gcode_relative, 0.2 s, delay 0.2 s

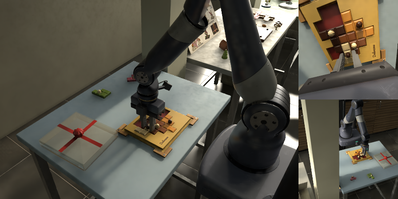R 403 68 28, 0 0 -100, -100 0 0, 25. Base. Camera 2 622 660, 46 -65 -60, -81 -58 0

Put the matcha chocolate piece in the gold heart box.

G91 G1 X-0.4 Y-0.1 Z2.8 A0.0 B0.0 C0.0 S31.8
